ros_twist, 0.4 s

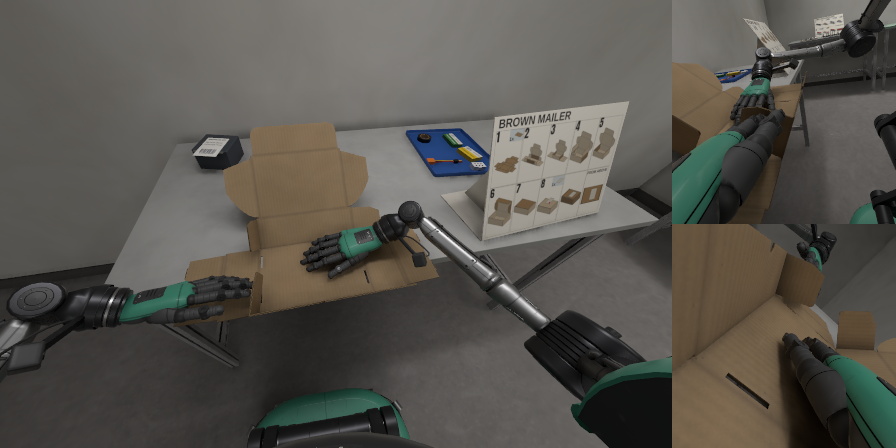R 440 -77 757, -1 31 -95, -11 94 31, 30, tips 56 104 74, 27 144 96, 4 154 101, -18 144 98, -40 123 85. L 299 195 824, -32 -46 -83, -48 83 -28, 30, tips 55 -104 74, 27 -143 97, 5 -154 101, -17 -145 98, -40 -122 85. Base. Head -8 40. Camera 144 -11 1272, 66 -10 -75, -13 -99 2

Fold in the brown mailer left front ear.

right_twist: {linear: {x: 0.000, y: 0.000, z: 0.000}, angular: {x: 0.00, y: 0.00, z: 0.00}}
right_gripper: {position: 0.015}
right_thumb: {thumb_x: 0.000, thumb_y: 0.000, thumb_z: 0.000}
right_index: {index_x: 0.000, index_y: 0.000, index_z: 0.000}
right_middle: {middle_x: 0.000, middle_y: 0.000, middle_z: 0.000}
right_ring: {ring_x: 0.000, ring_y: 0.000, ring_z: 0.003}
right_little: {little_x: 0.000, little_y: 0.000, little_z: 0.000}
left_twist: {linear: {x: 0.000, y: 0.011, z: -0.022}, angular: {x: 0.06, y: -0.15, z: -0.05}}
left_gripper: {position: 0.030}
left_thumb: {thumb_x: 0.000, thumb_y: 0.000, thumb_z: 0.000}
left_index: {index_x: 0.000, index_y: 0.000, index_z: 0.000}
left_middle: {middle_x: 0.000, middle_y: 0.000, middle_z: 0.003}
left_ring: {ring_x: 0.000, ring_y: 0.000, ring_z: 0.000}
left_little: {little_x: 0.000, little_y: 0.000, little_z: 0.000}
cmd_vel: {linear: {x: 0.000, y: 0.000}, angular: {z: 0.000}}
head: {pan: 0.00, tilt: 0.00}
